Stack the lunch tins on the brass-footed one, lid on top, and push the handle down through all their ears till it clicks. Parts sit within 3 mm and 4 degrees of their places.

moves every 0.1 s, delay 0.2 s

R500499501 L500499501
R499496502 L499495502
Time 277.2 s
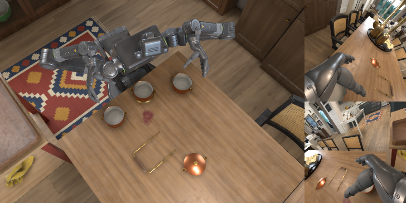C567 R445758373572552453438516423096t515488623i521606624m504606625r487607622l472604602e362772429 L558765408463550422408471525096t515512623i521394624m504394625r487393622l472396602e611775481

R498488504499500499500e497489508 L498488504499500500500e498494497
R497479505e495477514 L497478505499500499500e496487498
R497472505e494466517 L497471505499500499500e495481499
R498470504499500500500e496462515 L498469503e494480498
R500473501e496463512 L500473501e495481501
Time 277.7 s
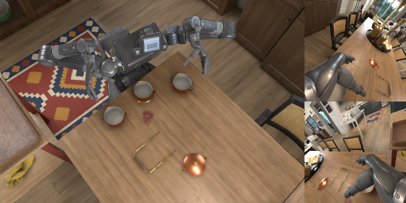C567 R444752374572550452438516423096t515488623i521606624m504606625r487607622l472604602e361768431 L557759409463549421408472526096t515512623i521394624m504394625r487393622l472396602e610773480

R500476500e496464510 L501476499e495482503
R500477500e496464509 L501477499e495482505
R500476500e496463509 L500476500e495482505
R501477500e497462508 L500477500e495483504
R501478499501500500500e497462507 L501479499e495485503
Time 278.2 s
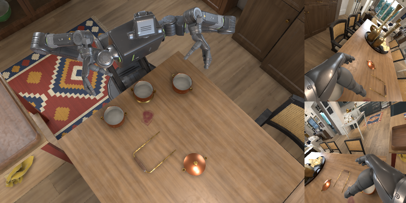C567 R444739375572550452438515423096t515488623i521606624m504606625r487607622l472604602e359750438 L557746409463549421408472526096t515512623i521394624m504394625r487393622l472396602e607763481

R502480498e498463506 L502481498e495487502
R502486497501500501500e497466504 L502487498501500501500e495491502
R503494497 L502495497e497499498
L502500498e499505496
Le499504495
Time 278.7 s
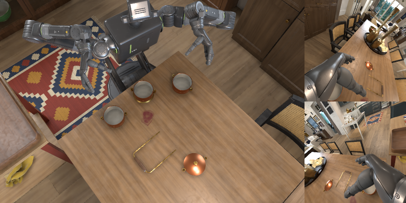C567 R444730374572551453438516423096t515488623i521606624m504606625r487607622l472604602e357731441 L557737409462549422408471526096t515512623i521394624m504394625r487393622l472396602e605755483

hold
hold
hold
B499502500
R500499500 B494508500
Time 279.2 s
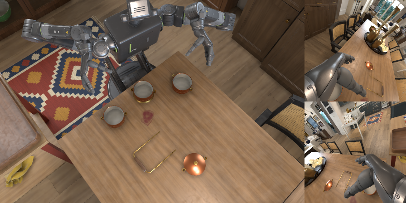C567 R445731373572552453438516423096t515488623i521606624m504606625r487607622l472604602e357729441 L558738408462550422408471526096t515512623i521394624m504394625r487393622l472396602e604757481

B486518500
B478529500
B471538500
B465545500
B462549500
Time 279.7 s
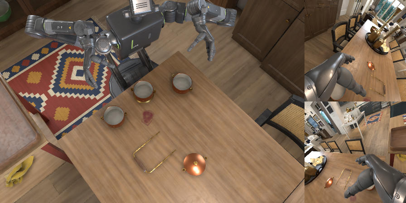C567 R447731380572552453438516423096t515488623i521606624m504606625r487607622l472604602e360729449 L560738415463550422408471526096t515512623i521394624m504394625r487393622l472396602e607757490

B461551500
B462550500
B465546499
B469541499
B475533500
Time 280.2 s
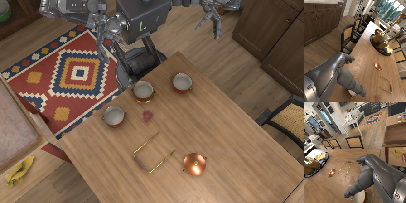C567 R460730415572551453438516423096t515488623i521606624m504606625r487607622l472604602e371729479 L573738450462549422408471526096t515512623i521394624m504394625r487393622l472396602e618757520

B482524500
B490513500
hold
hold
hold
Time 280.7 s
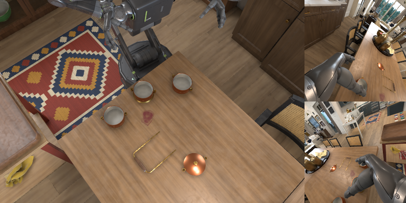C567 R466730431571551453438515423096t515488623i521606624m504606625r487607622l472604602e378729498 L579738466462549421408471526096t515512623i521394624m504394625r487393622l472396602e625757538

hold
hold
hold
hold
hold
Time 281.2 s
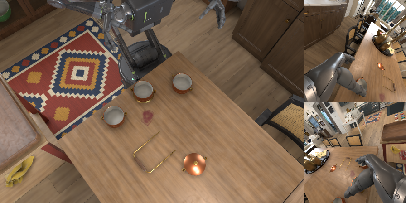C567 R465730430572551453438516423096t515488623i521606624m504606625r487607622l472604602e378729498 L578738465462549422408471526096t515512623i521394624m504394625r487393622l472396602e625757538

L499504495500503499500t500498501i500502501m500503500r500503500l500502501e501501505
L497509490499507499500t500492501i500508501m500508500r500509500l500506503e503503512
L496516483499512498500t500489501i500511501m500512500r500512500l500508504e503511511
L494520478499515497500t500488500i500513500m500512500r500512500
L493524473498518497500t500488500i500511500m500512500r500512500l500505502
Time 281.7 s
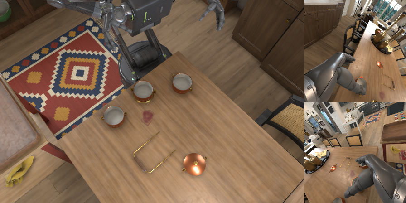C567 R465731430572551453438516423096t515488623i521606624m504606625r487607622l472604602e378729498 L577740462458549424409472532092t515507624i521401626m504399625r488400622l472400604e626757540

L491527469498520497500t500487500i500511500m500512500r500512500l501507503
L491528469498520497500t500486500i500512500m500512500r500512500l501512503
L490528469498520496500t500498500i500500499m500500499r500505500
L490528468498520496500t500488499i500505500m500502500r500504500l500509500
L490529467498521496500t499500500i500503500m500503500l500500499
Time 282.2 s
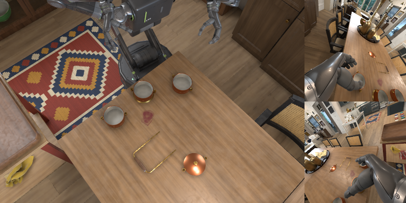C567 R465731430572551453438516423096t515488623i521606624m504606625r487607622l472604602e378729498 L573752450441550437421477557056t515489624i521418626m504417625r488417622l473411609e626769540

L490530467498520497500t500497500i500505500r500504500l500503500
L490530467497520497500i500503500m500505500l500503500
L489530467497520497500t501487498i500507499m500502499
L489529467498520496500t502471493i500515498m500506499
L488529467498520496500t500497500i500502500m500502500
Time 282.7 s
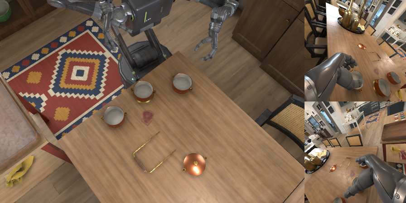C567 R465731430572551453438516423096t515488623i521606624m504606625r487607622l472604602e378729498 L566768433424553462447485583046t515483624i521423625m504422625r488423622l473420609e622781532

L488530466498520496500t499512502i500494501m500500501
L489530466498520496500
L488531466498520496500
L488532466498520496500
L488532466497519496500
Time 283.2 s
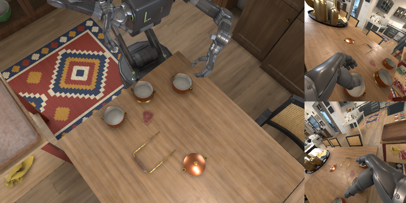C567 R465731430572552453438516423096t515488623i521606624m504606625r487607622l472604602e378729498 L560783417419557488478490597042t515481624i521424625m504424625r488423622l473421609e614788518

L488532467497518496500
L489530471498517496500
L492526479499513497500
L495519487499508498500
L499511495499504499500
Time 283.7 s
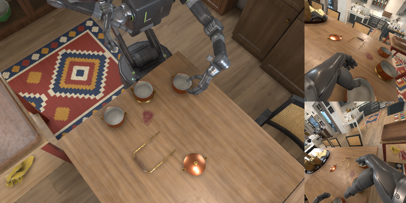C567 R465731430571552453438516423096t515488623i521606624m504606625r487607622l472604602e378729498 L554800402422562512510493599044t515483624i521424625m504424625r488423622l473421609e597789498

L500503499
hold
hold
hold
hold
hold
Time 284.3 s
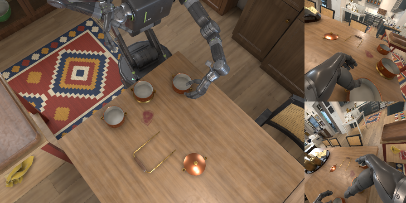C567 R465731430572552453438516423096t515488623i521606624m504606625r487607622l472604602e378729498 L553804400424563516515494599044t515483624i521424625m504424625r488423622l473421609e591787492

L501497501
hold
hold
L501499502
hold
hold
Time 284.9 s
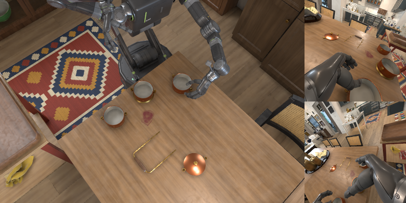C567 R465731430572552453438516423096t515488623i521606624m504606625r487607622l472604602e378729498 L553803400424563516515494599044t515483624i521424625m504424625r488423622l473421609e591787492

L497505503t500494500i500505500m500505500r500505500l500505500
L494512505
L491521507499499500500i500505500m500505500r500505500l500505500
L491526508t500496500i500505500m500505500r500505500l500505500e504518509
L491526507t500496500i500505500m500505500r500505500l500505500
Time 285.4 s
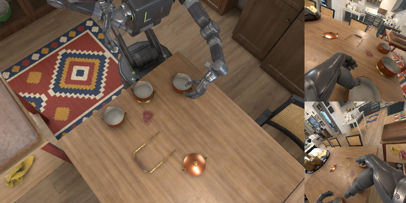C567 R465731430572552453438516423096t515488623i521606624m504606625r487607622l472604602e378729498 L552807401424563516515494599035t515478624i521428625m504428625r488428622l473426609e591789493

L493520505t500496500i500505500m500505500r500505500l500505500
L494514503t500496500i500505500m500505500r500505500l500505500
L496510503t500496500i500505500m500505500r500505500l500505500
L498505502t500496500i500505500m500505500r500505500l500505500
Lt500496500i500505500m500505500r500505500l500505500
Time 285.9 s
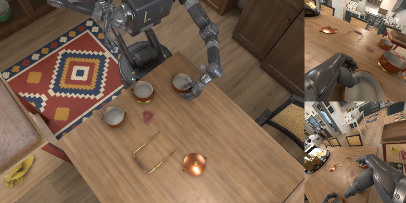C567 R465731430572552453438516423096t515488623i521606624m504606625r487607622l472604602e378729498 L548817403424563515514494599023t515473624i521435625m504435625r488434622l473433609e592796497

Lt500496500i500505500m500505500r500505500l500505500
Lt500495500i500506500m500505500r500505500l500505500
Lt500495500i500506500m500505500r500505500l500505500
Lt500495500i500506500m500506500r500505500l500505500
Lt500495500i500505500m500505500r500505500l500505500
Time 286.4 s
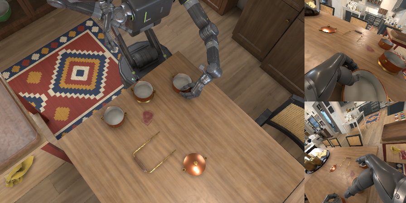C567 R465731430572551453438516423096t515488623i521606624m504606625r487607622l472604602e378729498 L548819403424563515514494599007t515466624i521444626m504444626r488443622l472441609e591797497

Lt500495500i500501499m500500499
Li500500499m500499499
Lt501488496i499509497m500505498r500505500l500505500
Lt503476489i499515494m500509497
Lt504468482i498520490m501511495r501506498
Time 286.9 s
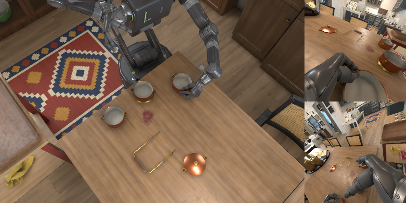C567 R465731430572552453438516423096t515488623i521606624m504606625r487607622l472604602e378729498 L548819403424563515514494599000t515461625i521448626m504446625r488449622l472447609e591797497

Li497518491m501509496r501506497
Lt504466483i496519491m501510496
hold
hold
hold
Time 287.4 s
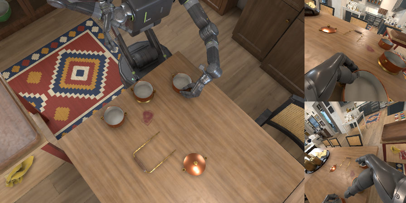C567 R465731430572552453438516423096t515488623i521606624m504606625r487607622l472604602e378729498 L548819403424563514514495599000t515460624i521450626m504450625r487452622l472452609e591797497

hold
hold
L500499502
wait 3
L499492501
L497484501501499500500
L492473499500497500500
L486467498500494500500
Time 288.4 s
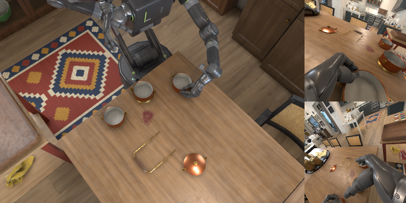C567 R465731430572552453438516423096t515488623i521606624m504606625r487607622l472604602e378729498 L547818403424563514514495599000t515460624i521450626m504450626r487452622l472452609e592797498

L475464496501490500500t505467483m501510494
L466465494501487500500
L458469493500484500500
L455474492500483500500e496487491
L452480492500482501500e490487487
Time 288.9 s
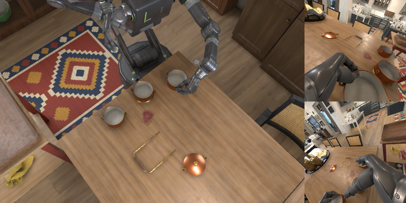C567 R465731430572551453438516423096t515488623i521606624m504606625r487607622l472604602e378729498 L538804401423563505502494600000t515460624i521450625m505450625r487452622l472452609e593793497

L450484491500482501500
L448489491500482500500
L449493492501482500500e470490478
L456499493501484501500e473484480
L465503494500487501500e478481484
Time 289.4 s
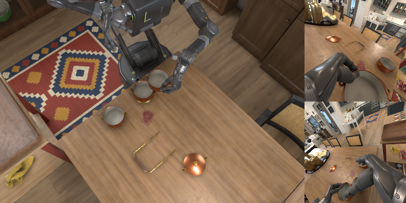C567 R465731430572552453438516423096t515488623i521606624m504606625r487607622l472604602e378729498 L514795395425564482472495596000t515460624i521450625m505450625r487452622l472452609e587788490

L477507496500491500500e484486489
L486508499500494500500e489493493
L495506500i498518491m499511494r502506497e495497497
hold
hold
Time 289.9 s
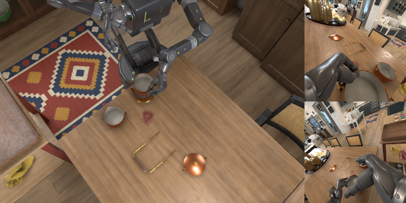C567 R465731430572552453438516423096t515488623i521606624m504606625r487607622l472604602e378729498 L498797392430564468455495589000t515460624i521450625m505450625r487452622l472452609e577782483

Li497518492m503509496r501505497
hold
hold
L501505500499500500500m502510495e501497500
L501511499498500499500e502494500
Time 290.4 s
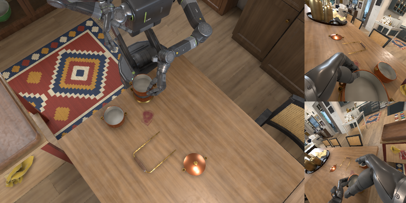C567 R465731430572551453438516423096t515488623i521606624m504606625r487607622l472604602e378729498 L497799392430564467453495588000t515460624i522450626m502450625r488452622l472452609e577781483

L501512500e502494500
L501507501e502494499
L501505501e501494499
L501504501e501495499
L500503501m503510494r501504498e500497500
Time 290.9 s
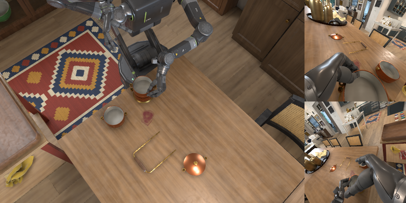C567 R465731430572552453438516423096t515488623i521606624m504606625r487607622l472604602e378729498 L498803391431564465453497588000t515460624i521450625m502450625r488452621l472452609e578780483

L500503502e499500500
Le499501500
L500501502
hold
hold
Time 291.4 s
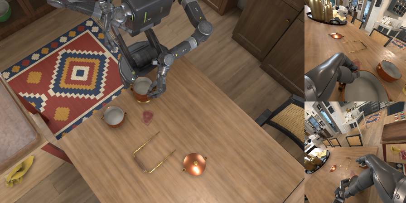C567 R465731430572551453438516423096t515488623i521606624m504606625r487607622l472604602e378729498 L498805391431564465453497588000t515460624i521450625m502450625r488452621l472452609e578779483

L501498501
Lt504467483m503511494
hold
hold
R499501498500497500500t500501501i500499501m500498500r500498500l500499501 Lt504471486i498515493m503510494r500503498
R498505493500493500500t500507501i500493501m500493500r500493500l500495503 L500499501t501487496i499506498m501504498r500501499
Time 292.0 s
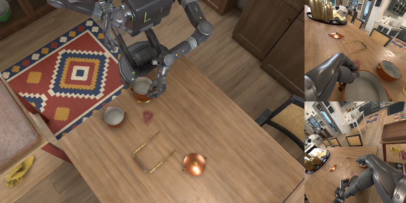C567 R465731430572551453438516423096t515488623i521606624m504606625r487607622l472604602e378729498 L498805391431564466453497588000t515460624i521450625m502450625r488452621l472452609e578779483

R496509487499488501500t500511501i500488501m500488500r500488500l500492504 Lt500501500i501500500m499500500r500499500
R495513482499485501500t500515501i500486501m500488500r500488500l501492504 Lt500501500i501499500m498499500l500499500
R495516478499482501500t500513500i500488500m500488500r500488500l501492504 Lt500501500i500499501m499498500r500498500l500497500
R495518475499480502500t500512500i500489500m500488500r500488500l500492503 L500498501t500501500i500497501m500498500r500497500l500496500
R495520474499480502500t500513500i500490500m500488500r500488500l500491502 L500491501t500503499i500494500m500495499r500495500l500495500
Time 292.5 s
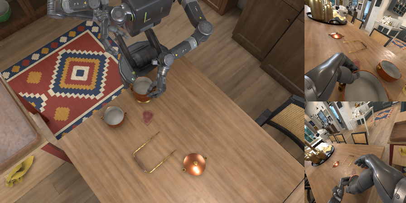C567 R463735424578552466452515413075t515502624i521591626m504593625r488593622l472596607e374741489 L498805391431564466453497588000t515463625i522450626m502449625r488451621l472451609e578779483

R493521472499480502500t500506500i500490500m500489500r500489500l500488501 L502481503t500510499i499487500m500491500r499489500l499489500e502487499
R492523470499480501500t500504500i500495500m500495500r500495500l500495500 L511471509499500500500t500514499i499486499m500488500r499482502l499484500e513477503
R491525467498480502500t500503500i500497500m500496500r500497500l500496500 L522466516t500517500i500482498m501482500r500483500l500480500e524475509
R492528464498480502500l500497500 L534468525t500515500i500484499m502484500r501483500l500484500e535480517
R492531461498481502500t500503500i500496500 L541472530500499501500t500508500m502488500l501488500e540486524
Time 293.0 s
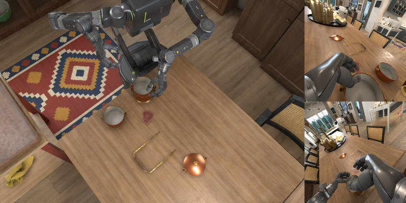C567 R460746411585553495486513402048t515514624i521577626m504578625r488578622l472582609e371757483 L500797393431564465453498588023t515475624i521436626m502437625r487435622l471435609e580774483

R491533457498482502500t501514498i500492499m500495499 L545477533t500502500e543489530
R489535455497483502500t500501500i500501500m499500500 L546479535500499500500e542490534
R489536455497486502500i500503500m500501500 L547482536e540492537
R489536456497489502500 L547484535499499500500e538492540
R489536456497492503500 L548484536
